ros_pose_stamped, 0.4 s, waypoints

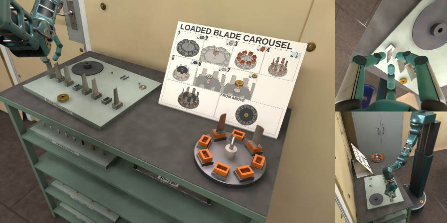R 556 301 100, 0 0 -100, -2 -100 0, 30, tips 0 -24 153, 20 12 152, -20 11 152. Base. Camera -165 -396 523, 77 22 -59, 30 -95 4
pose: {position: {x: 0.5562, y: 0.3011, z: 0.0997}, orientation: {x: 1.000, y: -0.011, z: -0.002, w: 0.000}}
gripper: {position: 0.0299}
thumb: {thumb_x: 0.0000, thumb_y: -0.0237, thumb_z: 0.1528}
index: {index_x: 0.0199, index_y: 0.0115, index_z: 0.1523}
middle: {middle_x: -0.0199, middle_y: 0.0115, middle_z: 0.1524}
base: {forward: 0.0000, left: 0.0000, turn_left: 0.000}

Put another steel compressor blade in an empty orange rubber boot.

pose: {position: {x: 0.5564, y: 0.3014, z: 0.0915}, orientation: {x: 1.000, y: -0.011, z: -0.003, w: 0.000}}
gripper: {position: 0.0303}
index: {index_x: 0.0197, index_y: 0.0110, index_z: 0.1516}
middle: {middle_x: -0.0197, middle_y: 0.0116, middle_z: 0.1525}
